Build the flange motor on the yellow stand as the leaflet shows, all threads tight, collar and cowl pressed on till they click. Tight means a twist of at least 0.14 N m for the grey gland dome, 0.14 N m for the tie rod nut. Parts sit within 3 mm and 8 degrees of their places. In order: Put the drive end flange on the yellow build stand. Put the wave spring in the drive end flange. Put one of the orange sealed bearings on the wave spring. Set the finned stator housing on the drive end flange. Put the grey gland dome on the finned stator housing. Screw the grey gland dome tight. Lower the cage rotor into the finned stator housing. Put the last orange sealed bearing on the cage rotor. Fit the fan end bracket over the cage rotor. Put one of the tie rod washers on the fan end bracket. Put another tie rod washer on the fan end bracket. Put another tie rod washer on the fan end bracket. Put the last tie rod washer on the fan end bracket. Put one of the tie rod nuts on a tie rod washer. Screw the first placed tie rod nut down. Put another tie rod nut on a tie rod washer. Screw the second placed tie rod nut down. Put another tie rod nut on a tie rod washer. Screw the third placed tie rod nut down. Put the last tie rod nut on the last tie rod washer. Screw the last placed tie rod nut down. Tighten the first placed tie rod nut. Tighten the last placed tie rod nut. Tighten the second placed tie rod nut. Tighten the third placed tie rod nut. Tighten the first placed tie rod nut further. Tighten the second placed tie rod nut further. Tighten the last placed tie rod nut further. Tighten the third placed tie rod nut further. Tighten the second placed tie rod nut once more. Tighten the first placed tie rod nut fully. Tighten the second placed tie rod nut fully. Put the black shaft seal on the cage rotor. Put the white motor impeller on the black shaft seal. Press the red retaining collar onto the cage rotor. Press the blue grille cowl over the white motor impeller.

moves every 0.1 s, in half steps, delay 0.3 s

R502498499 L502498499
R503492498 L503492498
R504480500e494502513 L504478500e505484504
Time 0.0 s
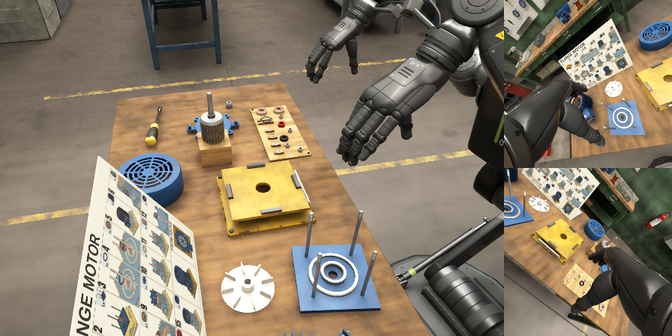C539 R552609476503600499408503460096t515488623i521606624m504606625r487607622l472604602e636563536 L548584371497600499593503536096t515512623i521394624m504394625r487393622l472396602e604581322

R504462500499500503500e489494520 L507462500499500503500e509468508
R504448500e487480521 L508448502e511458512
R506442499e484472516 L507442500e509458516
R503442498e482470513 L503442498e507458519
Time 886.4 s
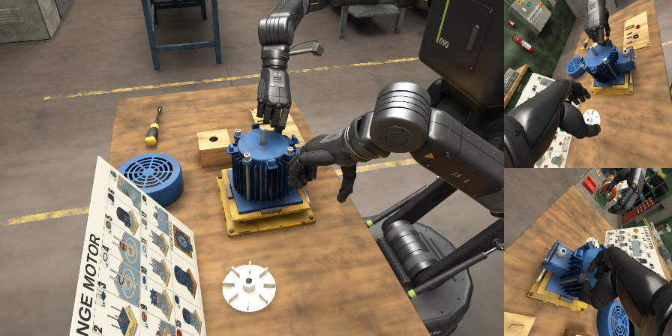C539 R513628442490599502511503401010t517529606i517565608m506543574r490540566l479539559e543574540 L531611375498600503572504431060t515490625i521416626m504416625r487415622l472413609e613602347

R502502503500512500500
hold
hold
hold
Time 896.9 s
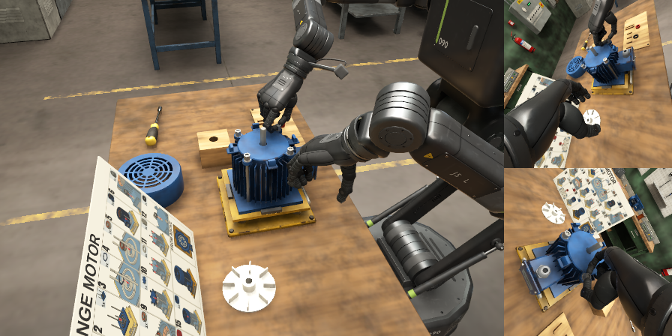C539 R513629444495599509431503428002t517535606i520559608m506545563r490543556l478542551e542570536 L531611375498600503572504431060t515490625i521416626m504416625r487415622l472413609e613602347

R511504498499506498500
R511504498500508500500
R510504497502506499500
hold
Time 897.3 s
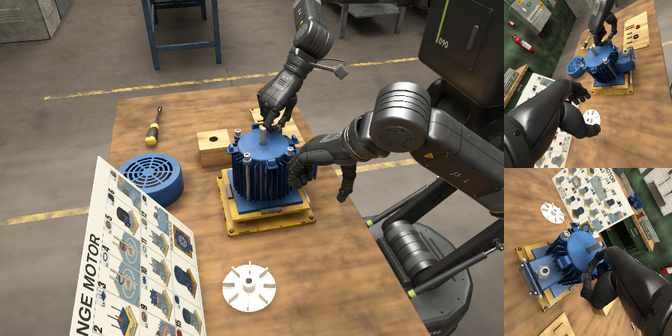C539 R513629444495599509430503429002t517535606i520559608m506545563r490543556l478542551e542570536 L531611375497600503572504431060t515490625i521416626m504416625r487415622l472413609e613602347

hold
R510502497500496500500t505513494i501487493
R510500497500494500500t502504498i500495498
R510500497500490500500t500499500i501500500
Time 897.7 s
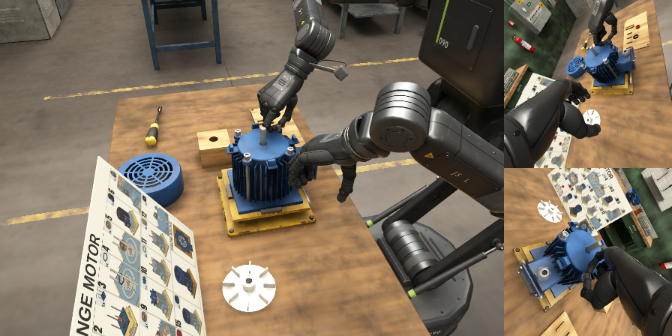C539 R513629444495599509427503431002t517535606i520559608m506545563r490543556l478542551e542570535 L531611375498600503572504431060t515490625i521416626m504416625r487415622l472413609e613602347

R508500498500490500500t500498500i501501500
R506498499500492500500t500498500i500502500
R503492501500494500500t500497501i500503500
R501488502t500496500i500506499m500499502r500499502l500499501
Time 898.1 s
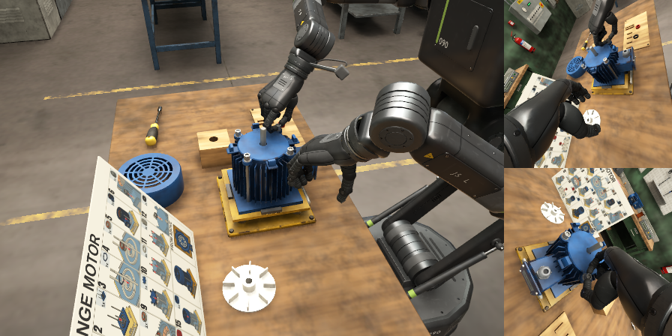C539 R514630443495599509431503428004t517534606i519559609m506545563r490543556l478542551e542570535 L531611375498600503572504431060t515490625i521416626m504416625r487415622l472413609e613602347

R501488502i499504500m500499505r500497503
R501490502m500500506r500498506l500499504
Rm500500506r500499504l500499503
Rm500500506r500500503l501499506
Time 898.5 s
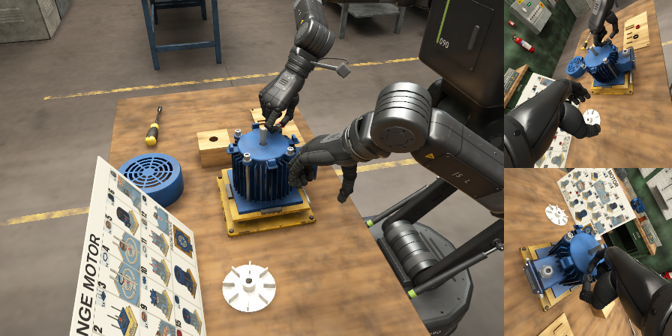C539 R514628443494599509433503426010t517529606i519565608m506544565r490541557l478541551e542570536 L531611375497600503572504431060t515490625i521416626m504416625r487415622l472413609e613602347

Ri499500499m500499505r500500502
R502498503500498500500r500500502l501499504
R498498504500488500500r500500502l500500502
R496498505500480500500m500500501r500500502
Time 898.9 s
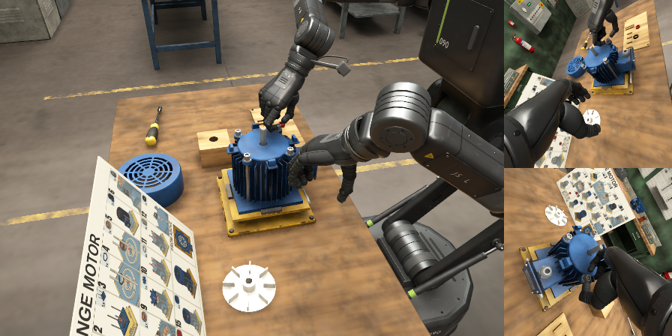C539 R514628443494599509433503426011t517529606i518565608m506544572r490540562l478540556e542570536 L531611375497600503572504431060t515490625i521416626m504416625r487415622l472413609e613602347

R493498504500476500500r500500502l500500501
R493498504499476498500r500500502
hold
R499498503498494501500
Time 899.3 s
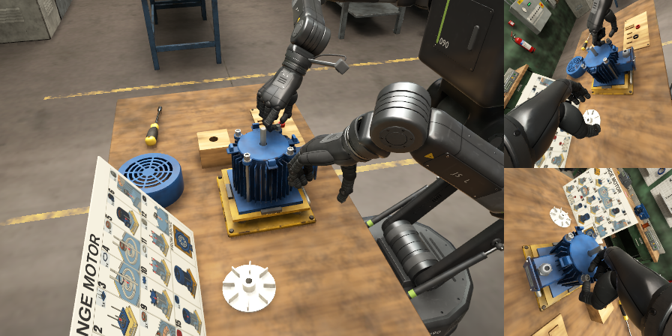C539 R513628443494599509441503420011t517529606i518565607m506543574r490540565l479539559e542570537 L531611375497600503572504431060t515490625i521416626m504416625r487415622l472413609e613602347

hold
R502498503
R502498503500502500500
R502506503
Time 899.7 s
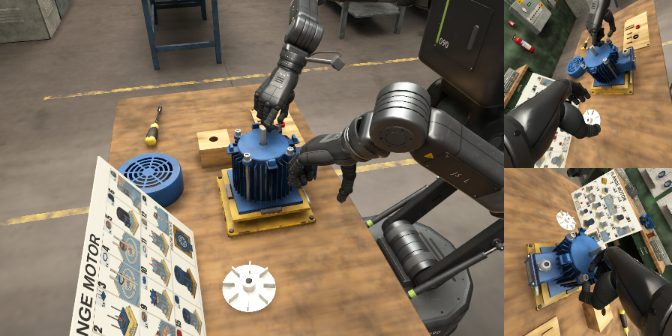C539 R512628443493599508448503414011t517529606i517565607m506543574r490540566l479539560e542570539 L531611375497600503572504431060t515490625i521416626m504416625r487415622l472413609e613602347

R501512502500504500500
R502512503500506500500
hold
R502498503500502500500
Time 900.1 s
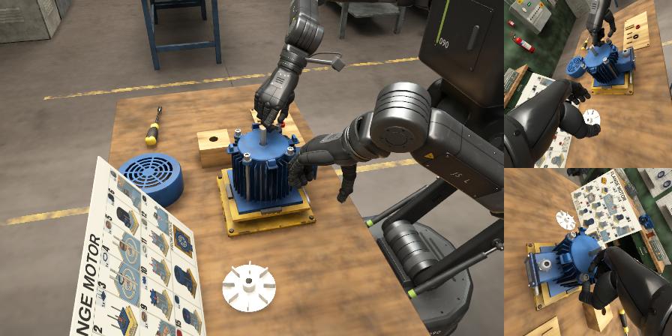C539 R512629443493599508448503415011t517529606i517565607m506543574r490540566l479539560e542570539 L531611375497600503572504431060t515490625i521416626m504416625r487415622l472413609e613602347

hold
hold
R501498502
hold
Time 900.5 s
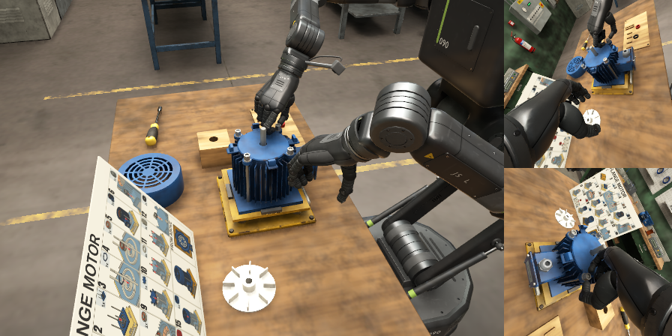C539 R512630443493599508445503416011t517529606i517565607m506543574r490540566l479539560e542571539 L531611375498600503572504431060t515490625i521416626m504416625r487415622l472413609e613602347

hold
hold
R503498501
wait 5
Rt500505500i500495500
R504496502500502500500
hold
Rt500498500i500500499
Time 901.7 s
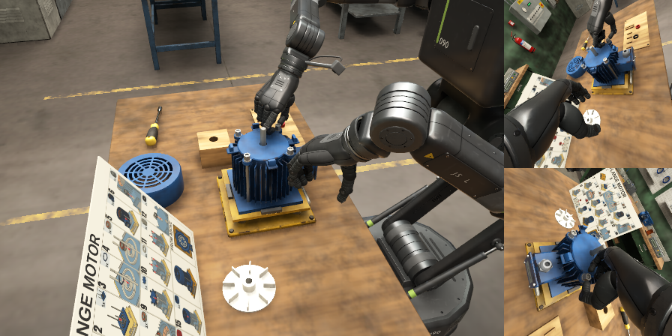C539 R512630443493599508445503416009t517529606i518564608m506543574r490540566l479539560e542571538 L531611375498600503572504431060t515490625i521416626m504416625r487415622l472413609e613602347

R500498500500502500500t501500499i500499499m500500498r500500499l500500499
Rt501502498i501497498m500500497r500500497l501500497e499492494
Rt501504498i501496499m500500497
Rt500504498i500496499m500500497r500500497
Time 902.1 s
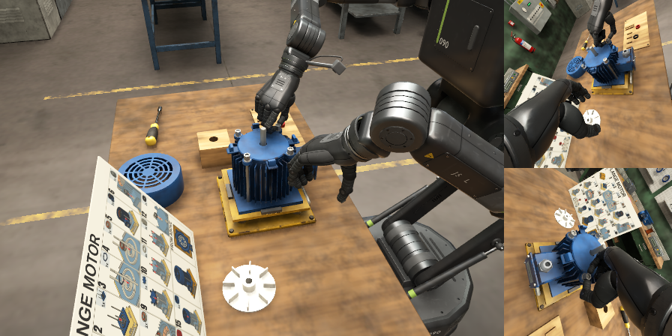C539 R513630443493599508444503417006t517531606i518561607m506543574r490540566l479539559e542571538 L531611375497600503572504431060t515490625i521416626m504416625r487415622l472413609e613602347

Rt500504499i500497500m500500497r500500497l501500497
Rt500504499m500500497
Rt501505498i501497499m500500497r500500497
R501496502500506500500t501507497i501495498m500500497r500501497l500500498
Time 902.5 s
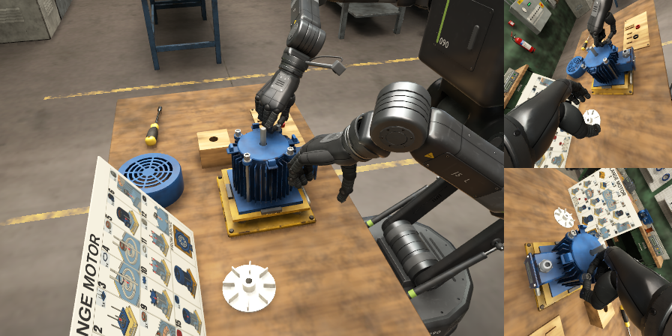C539 R513630443494599508444503417003t518533605i519558606m506544570r490540563l479539557e542570538 L531611375497600503572504431060t515490625i521416626m504416625r487415622l472413609e613602347

R501498502500510500500m500500497l500500498
R500498500500512500500m500500497r500501498
R500496500500512500500r500501498l500501498
Rm500501498l500501499
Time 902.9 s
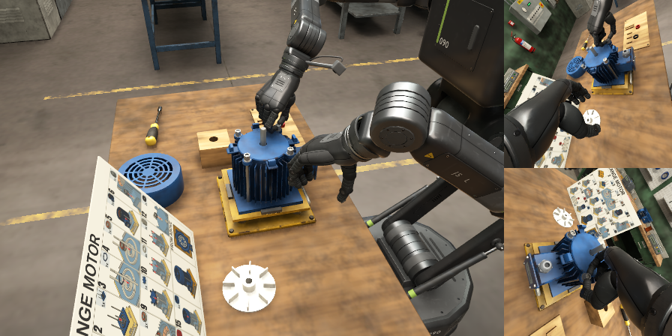C539 R513630443494599509442503419002t518534606i519558607m507544566r490540559l479539554e542570538 L531611375498600503572504431060t515490625i521416626m504416625r487415622l472413609e613602347

hold
Rt501507496m500501499r499501499l500501499
hold
R500498500498502501500t501508495i501493496r499501499
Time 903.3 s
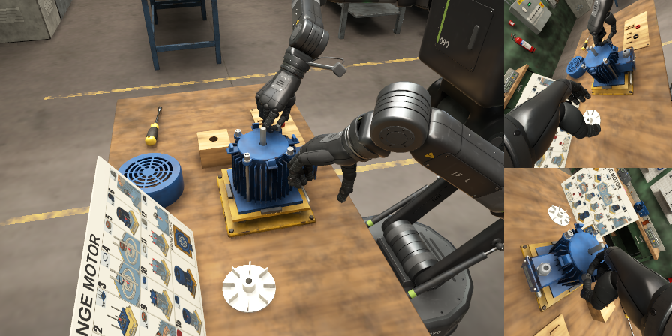C539 R513630443495599509437503422002t517534606i519557607m507545563r490541557l479540552e542570537 L531611375497600503572504431060t515490625i521416626m504416625r487415622l472413609e613602347

R500498500498506501500t502511494i502491495r500501499l500501500
R501498502500510500500
R501498502500512500500
R501500502500512500500
hold
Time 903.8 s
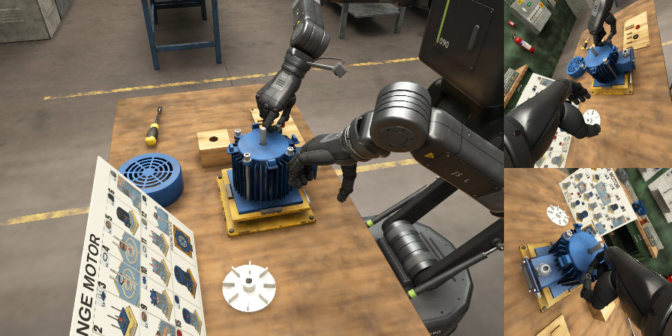C539 R513630443494599508434503425002t517534606i520557607m507545563r490543556l478542551e542570536 L531611375497600503572504431060t515490625i521416626m504416625r487415622l472413609e613602347

hold
hold
R501500502502506499500t503514492i501488493
R501500502502508499500
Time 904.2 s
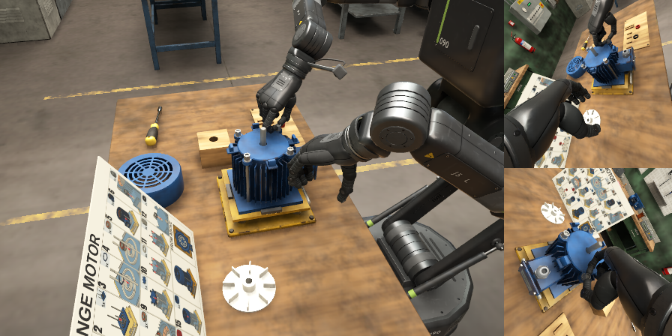C539 R513630443495599509431503428002t517534606i520557607m507545563r490543556l478542551e542571536 L531611375497600503572504431060t515490625i521416626m504416625r487415622l472413609e613602347

R501500502500510500500t503515492
R501500502500510500500
hold
hold
R501500502500504500500
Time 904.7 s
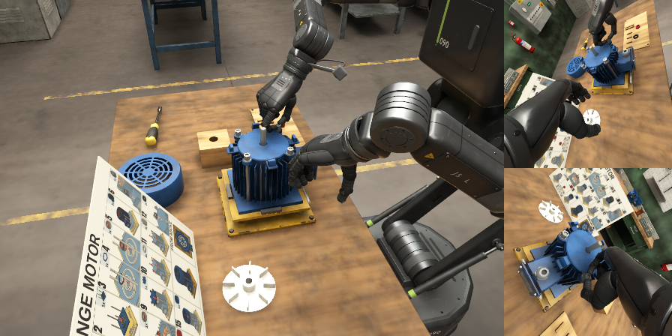C539 R513630444496599509427503432002t516534606i519557607m507545563r490543556l478542551e542571534 L531611375497600503572504431060t515490625i521416626m504416625r487415622l472413609e613602347

R501500502500508500500t504515491i503487492
R501502502500508500500
R500502500500508500500
hold
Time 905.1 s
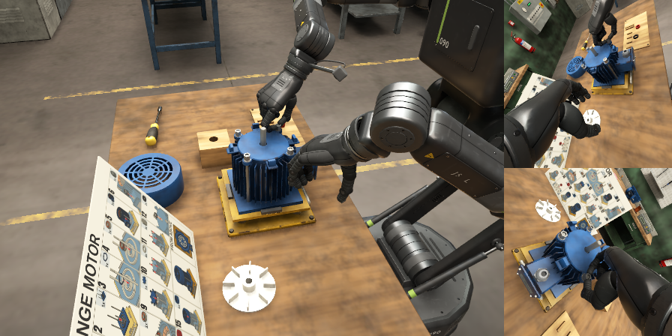C539 R513630444496599509425503433002t516534606i519557607m507545563r490543556l478542551e541571534 L531611375497600503572504431060t515490625i521416626m504416625r487415622l472413609e613602347

hold
hold
R500502500500504500500
R500502500500508500500
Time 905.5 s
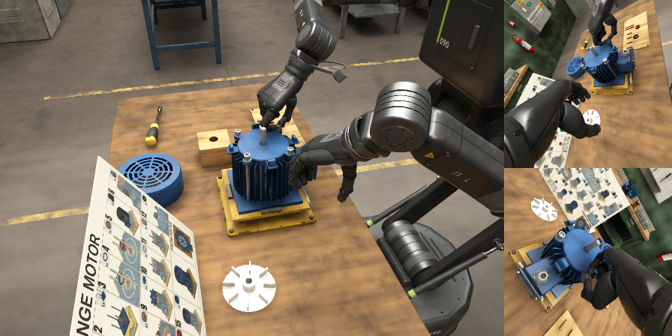C539 R513630444496599510422503437002t516534606i518557607m507545563r490543556l478542551e541571533 L531611375497600503572504431060t515490625i521416626m504416625r487415622l472413609e613602347

R502502499501508502500
R502502499501508502500
hold
hold
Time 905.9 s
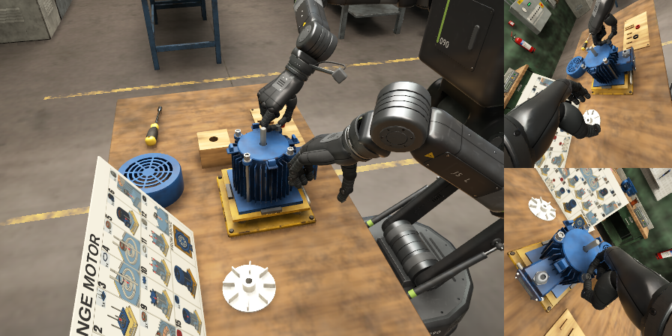C539 R513630444497599510420503440002t516534606i518557607m507545563r490543556l478542551e541571532 L531611375497600503572504431060t515490625i521416626m504416625r487415622l472413609e613602347

R502502499500504500500
R502502499500506500500
R503502501500508500500
R503502501500508500500
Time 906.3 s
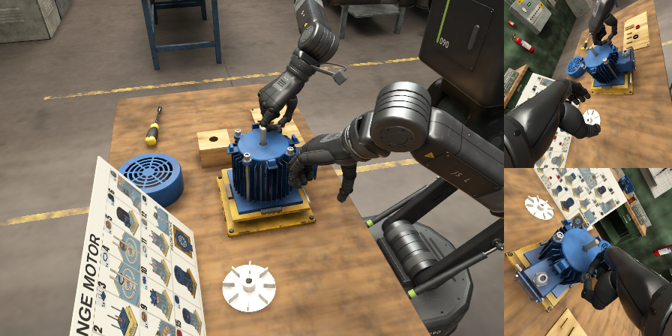C539 R513630444496599510419503442002t515534606i518558607m507545563r490543556l478542551e541571532 L531611375497600503572504431060t515490625i521416626m504416625r487415622l472413609e613602347

hold
hold
R502502499500504500500t506516491
R502502499500506500500
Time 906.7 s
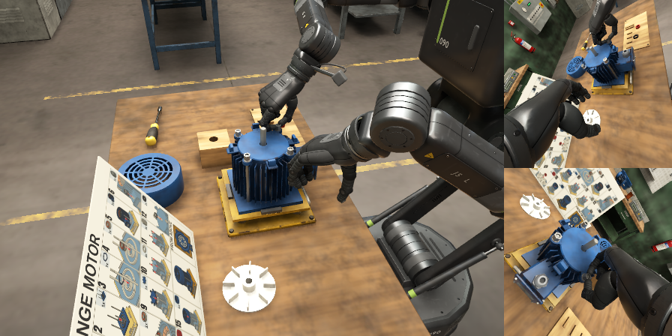C539 R513630444497599510416503446002t515534606i518558607m507545563r490543556l478542551e541571531 L531611375498600503572504431060t515490625i521416626m504416625r487415622l472413609e613602347

R502502499500508500500
R502502499500508500500
hold
hold
